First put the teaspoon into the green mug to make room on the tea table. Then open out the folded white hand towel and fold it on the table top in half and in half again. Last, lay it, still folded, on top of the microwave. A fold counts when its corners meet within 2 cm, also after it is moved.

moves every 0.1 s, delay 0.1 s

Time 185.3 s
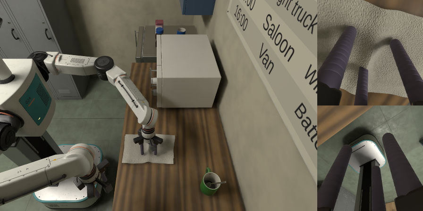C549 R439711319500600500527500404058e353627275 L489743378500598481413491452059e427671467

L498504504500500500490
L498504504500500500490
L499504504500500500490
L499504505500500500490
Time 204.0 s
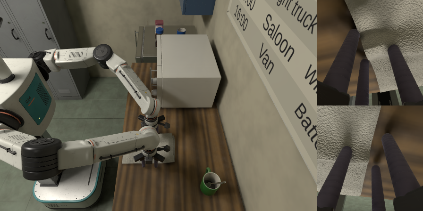C549 R490744362500600502586501449050e414638316 L492744403500600498498498400046e427659476

R499502503501500500490 L498504497499500500500
R499502503501500500490 L498504498498500500490
R499502503502500500490 L498504497
R499502503502500500490 L498504498498500501490
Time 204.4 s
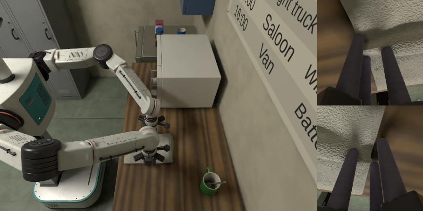C549 R491744363500600504586502449031e413638315 L492744402500600495498495400029e427659477

R500502503502500500490 L498504497498500501490e501511500
R500502503502501500490 L499504498498500500490
R499502503502501500490 L499504498498500500490
R499502502501500500491 L499504499499500500490
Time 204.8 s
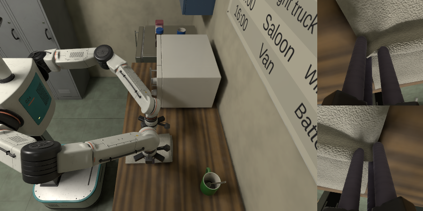C549 R491744364500600508585504448016e413639314 L491744401500600492498492400021e427661478

R499502501500499500492 L498504499499500500490
R499501501500500500492 L498502500500500500490
R499493501500500500493 L499494500
R499484500500500500493 L499485501
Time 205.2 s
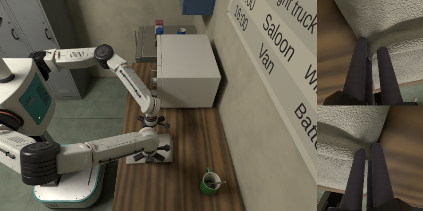C549 R491744364500600509586504448014e413638314 L491744400500600491498491400020e427660478

R499480500 L498480502
R498481500 L498481502
R498488500 L498488501
hold
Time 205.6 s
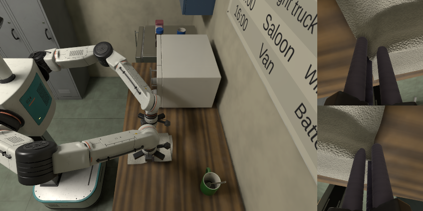C549 R491737364501600509586504448013e411635313 L491737400500600491498491400019e426656479

R499499500
R499499501
hold
hold
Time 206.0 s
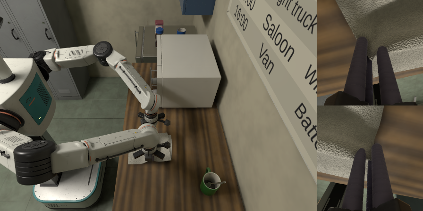C549 R491736364500600509586504448013e411635313 L492737400500600491498491400019e426656479

hold
R505487501500500498500 L504487502500500497500
R512474501500500495500 L511474502500501495500e498493499
R517463501499500492500 L517462501499501492500e498490499
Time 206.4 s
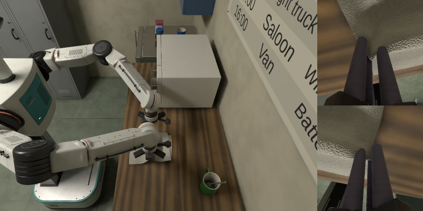C549 R494731364504600509586501448013e410633313 L494731400504600491497491400019e426654479

R521458500499500490500 L522458501499500490500e497486496
R528457501499500489500 L528457501500500489500e497486490
R531462500500500489500 L530463501500500489500e498491488
R527472500500500490500 L526472500500500490500e499495489
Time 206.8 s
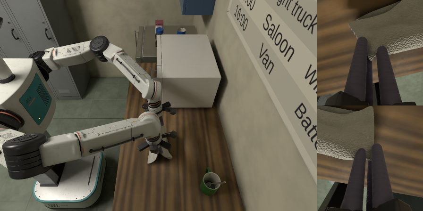C549 R505713364519598508585488448013e408627315 L506713400519598491496491400014e425647477

R517482501500500493500 L518482501500500493493
R498494501499500496500 L499494501499500496493
R480505502 L480505501499500498493
R467513502500500499500 L467513502500500499494
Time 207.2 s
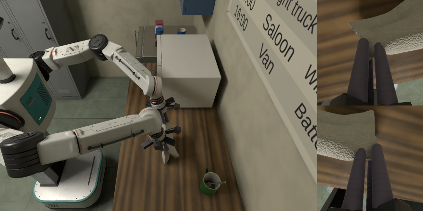C549 R506711364526596507584482448013e405625313 L507711400525596490495491401012e424644479

R461518502 L461518502500500500494e498498522
R461522501e488498485 L460522502500500500494e499501521
R462524501e490499488 L462524503e498501517
R462525502e491501488 L463525503e498502513
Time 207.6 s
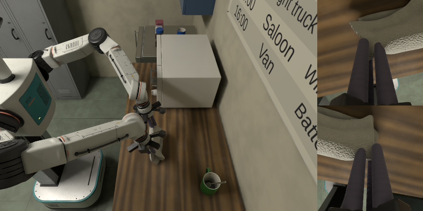C549 R489720364526596508584481448013e398624305 L490720401526596491495492400012e422642490

R463525502 L463526502e499503511
R464525502 L463526502e500504508
R464526501 L464526502e500504507
R464525502 L464525502e500503505
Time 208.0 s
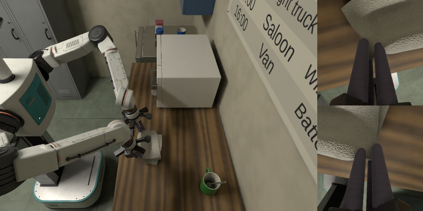C549 R473732365526596508584482448013e394624299 L474732401526596491495492400012e421642494

R466522502 L466522502e500502503
R472514501 L472515502e500502503
R479507501e497505493 L479508502e500502502
R481506502e497523481 L482505502e500501501
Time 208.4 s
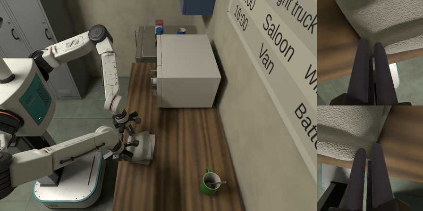C549 R461739365526596508584481448013e391625296 L462740402526596490495491401012e421642496

R481506501e496538472 L482505501500499501500
R482504500500500500540e494537474 L481504500500499501540
R486503500500500500540e496525485 L485502500500500500540
R493501501500500500540e499511495 L493501502500500500540
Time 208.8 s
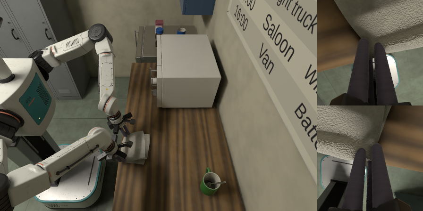C549 R454742365526596508583481448017e388639285 L455742401526596490496491400019e420641496

R498500502500499500538 L499500502500500501537
hold
R499499501500500501500
hold
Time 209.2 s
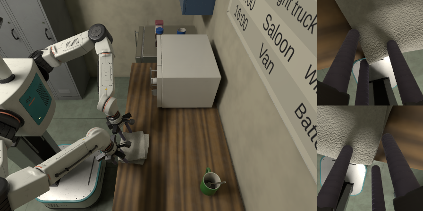C549 R454742365526596508584482449055e388640285 L455742402525596490496491400052e420641496

hold
hold
hold
R500499500
hold
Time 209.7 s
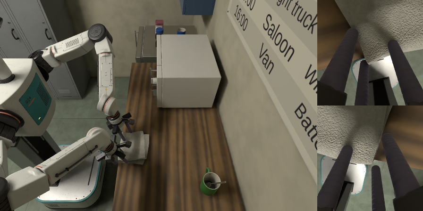C549 R454742365525596508584482449055e388640285 L455742402525596491496491400056e420641496

R499499501
hold
hold
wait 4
R499488501 L498488501501500501500
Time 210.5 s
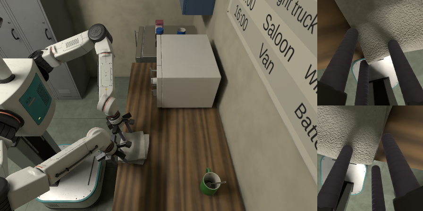C549 R454742365525596508584482449055e388640285 L455742402525596491496491400056e420641496

R499477501 L499477502502499503503
R499471497 L507475504504498506500e498492497
R499471493 L515481507505497510507e502500491
R499478490 L522495509506496512500e506509487
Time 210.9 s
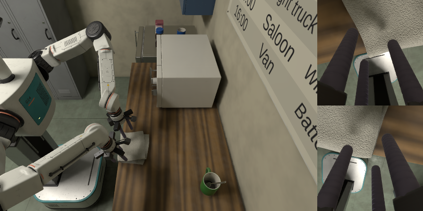C549 R454731363526596508584482449055e383637283 L458733403516599496499496400063e419637494

R499487488 L526506510506497511503e509516482
R500493490 L523509509505497509500e509517482
R499494493 L517506507504498507500
R498495497 L508502505502499504500
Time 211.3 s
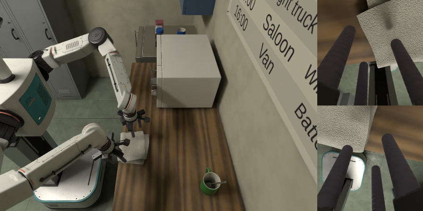C549 R454727359526596509584482449055e379637280 L468736407501600504503504400066e423643487

R498498499
hold
hold
L500507500
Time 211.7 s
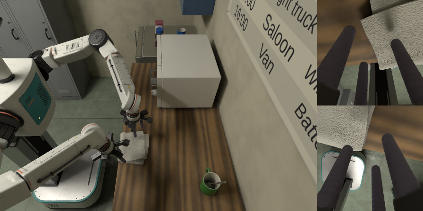C549 R454726358526596508584482449055e378637280 L469736407500600505504505400066e423643487

L499514500500500500500
L499516501501500501500
L499513500500499501493
L500507499
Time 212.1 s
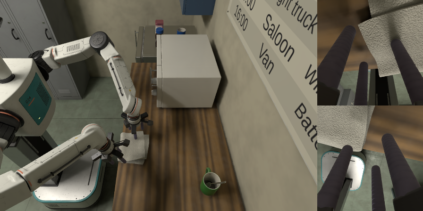C549 R454726358525596508584482449055e378637280 L469742407498600505504506400066e424646485

L502503499500498500486e502508496
L502503499500497500500
R500499501 L502502498500497501492
L503502498500497501500
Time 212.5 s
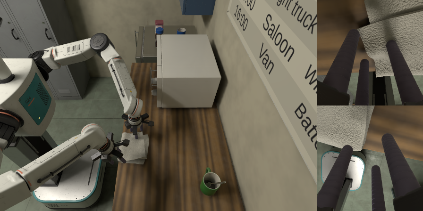C549 R454726358526596508584482449055e378637280 L470742406498600505507505400045e424648484

L503503498501497500492
L503502498501496500500
L502502499500495500500
L501502500
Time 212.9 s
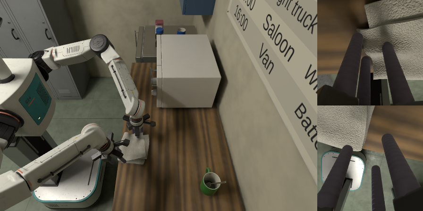C549 R454726358526596508584482449055e378637280 L472742404497600505513505401037e425648481

hold
hold
L501502501501503497505
L503502501501506494512
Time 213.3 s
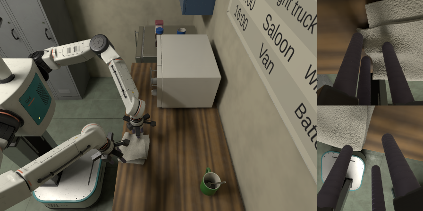C549 R454726358526596508584482449055e378637280 L472742404499600505512505401037e425647481

L504502502501507495500
L504502503500507498520
L503502502500507500500e503511501
L503502501500506500509
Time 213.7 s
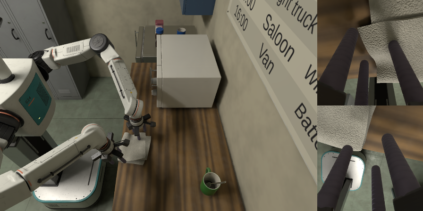C549 R454726358526596508584482449055e378637280 L474742405503600505501505400058e425648482

L504502502501506499500
L503502502501505500500
L502502502500503500500
L501501502
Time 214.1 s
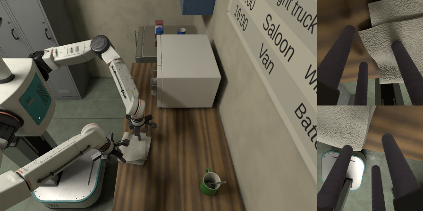C549 R454726358526596508584482449055e378637280 L476742405503600505495505400066e425650482

L500492502
L500484502
L499481501
L498482501e499494498
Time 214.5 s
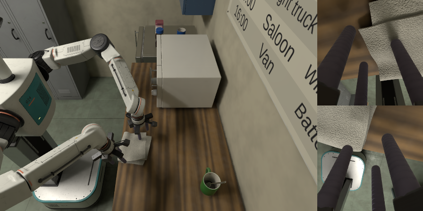C549 R454726358525596508584482449055e378637280 L476737405503600505494505400066e424646483

L499489501e500499499
Le501502498
L499499501
L499499501
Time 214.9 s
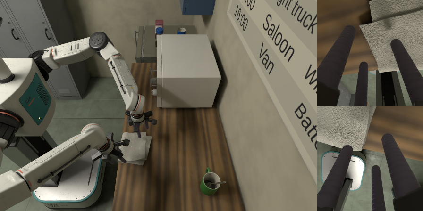C549 R454726358525596508584482449055e378637280 L476735405503600505494505400066e424645483

hold
hold
L499499502498506498497
L499499502495512496496
L499499503493514496500e500512524
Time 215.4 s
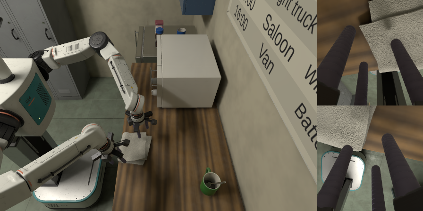C549 R454726358525596508584482449055e378637280 L476734405506600503488503401066e424645487

L499499503493515496497
L499500503493515496500
L499499502493515496500
L498499502493515496500
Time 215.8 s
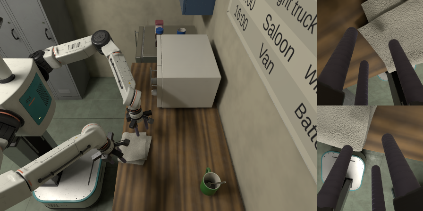C549 R454726358525596508584482449055e378637280 L476734406511599490465495406059e423650498

L498499502493515495495e497518524
L499499503493515495500
L499500503493515496500
L498499502493515496500
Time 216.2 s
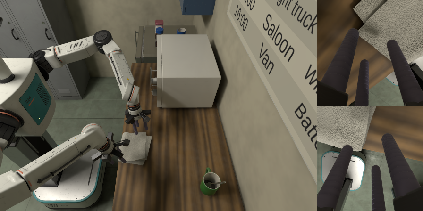C549 R454726358525596508584482449055e378637280 L476734407514596477444489418054e421657508

L497499502492515496495
L498499502492514496500e495520517
L498498502493514496500
L497499502493515496500
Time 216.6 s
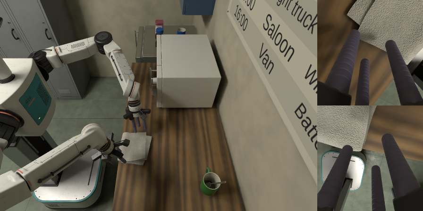C549 R454726358525596508584482449055e378637280 L475734407513592463426485435049e418664516

L497499503493515496495e494521514
L497498503493515496500
L497498502493515496500
L497499502493515496500
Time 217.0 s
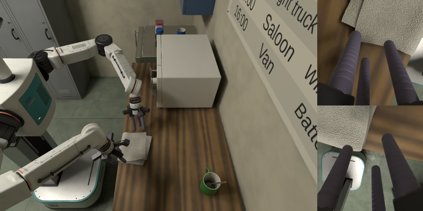C549 R454726358526596508584482449055e378637280 L474734408509587451412484455044e415672522

L497499503493515496496
L497498502493514496500e495520506
L497499502494511496500
L498499501497506498500
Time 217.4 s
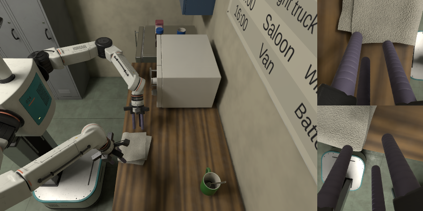C549 R454726358525596508584482449055e378637280 L474734409502581441404486477040e413679525

L499498501
hold
L499500500500500500500
hold
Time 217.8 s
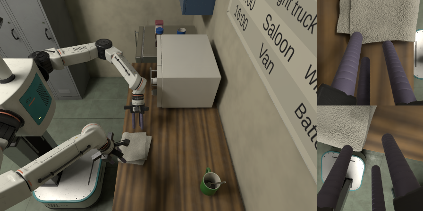C549 R454726358526596508584482449055e378637280 L473734409501580440403487481040e413679525

R501499501
R512500502
R525502503
R538503504 L499499501
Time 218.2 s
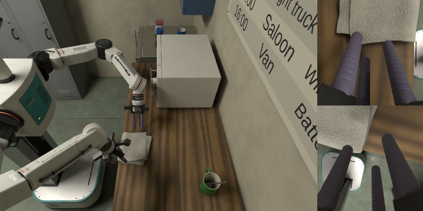C549 R458727359525596508584482448055e382636283 L473734409501580440403487481040e413679525

R546503505
R549503505
R546502504
R536501503
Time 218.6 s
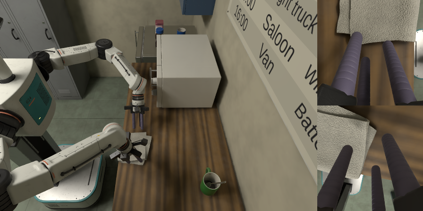C549 R479729361525597508584483449055e396637293 L474734409501580440403487481040e413679525

R525500503
R512499502
hold
hold
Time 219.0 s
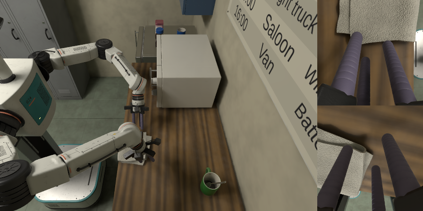C549 R488729362525596508584483449055e400637296 L473734409501580440403487481040e413679526

hold
hold
R500499499
hold
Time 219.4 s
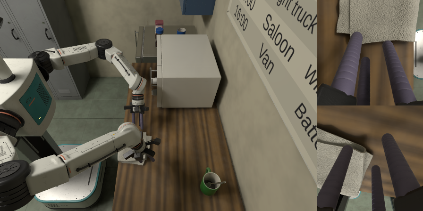C549 R488729362525596508584482449055e399637296 L473734409501580440403487481040e413679525

hold
hold
R499506500
R500512499
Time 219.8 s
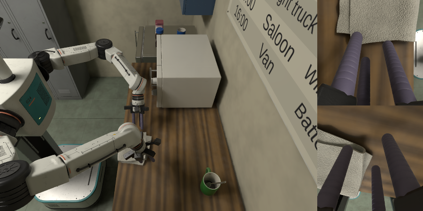C549 R488730361526596508584482449055e400638296 L473734409501580440403487481040e413679525

R500513498
R499510497
R498507494
R498504491
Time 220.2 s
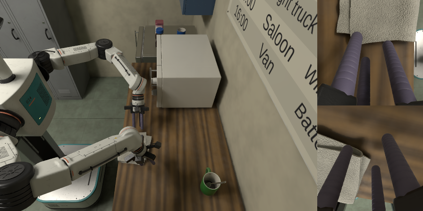C549 R488736360525596508584482449055e400640295 L473734409501580440403487481040e413679525

R499504491
R499505491
R499505492
R499506493
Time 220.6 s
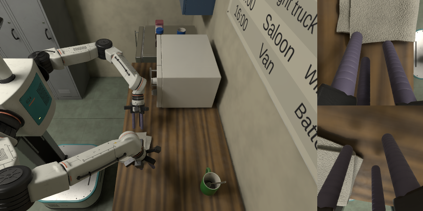C549 R488738355525596508584482449055e399642293 L473734409501580440403487481040e413679525

R499506495
R499506497
R499503499
hold
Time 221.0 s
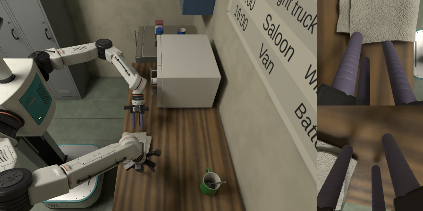C549 R488741354525596508584482449055e399643293 L473734409501580440403487481040e413679525

hold
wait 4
R499498502
hold
R499499501
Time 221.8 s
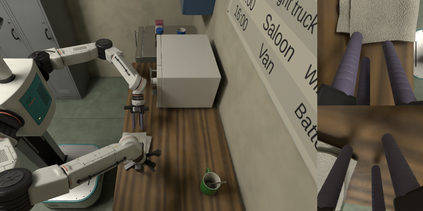C549 R489741354526596508584482449055e399643293 L473734409501580440403487481040e413679525

hold
R499492499
R499479499
R498471501499498500500
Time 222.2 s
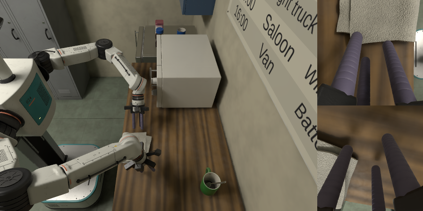C549 R489737354526596508584482449055e398642292 L473734409501580440403487481040e413679525

R498471506497493501500
R499479511496489502504
R501491516495486503500
R500499518494485503506
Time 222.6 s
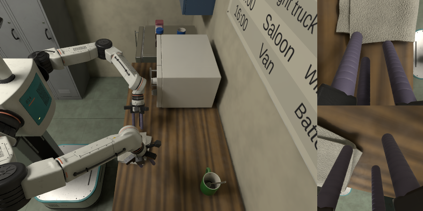C549 R489728358522597507591482463058e399637297 L473734409501580440403487481040e413679525

R500501518494484503500
R499500517494484503500
R499500518494484503500
R500500518494484503504
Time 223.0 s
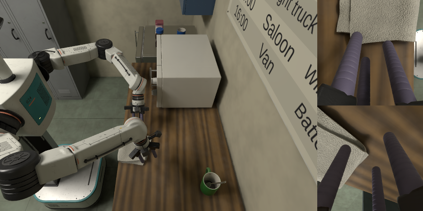C549 R489729366516599502598484489061e406635305 L473734409501580440403487481040e413679525

R500501517494484503500
R500501517494484502503
R500501518494484502500
R500500518494484503500
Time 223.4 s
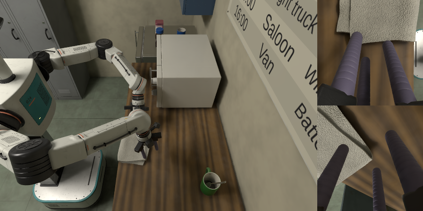C549 R489730374512599496598489515068e411634315 L473734409501580440403487481040e413679525

R500500517494484503500
R501500517494484503504
R500500517494484503500
R500504516495485502500
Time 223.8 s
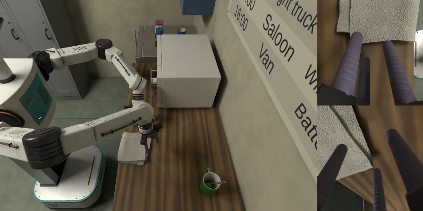C549 R490730382509599489592496540072e416633326 L473734409501580440403487481040e413679526

R500509515495485502500
R500516511496489502500
R500523505498495501500
R499524500500499500503
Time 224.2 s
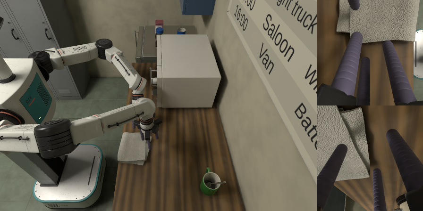C549 R490738387508599485584502554072e419636333 L473734409501580440403487481040e413679525

R499517499
R499510499500499499508
R500503498500498499500
R499502496501497500507
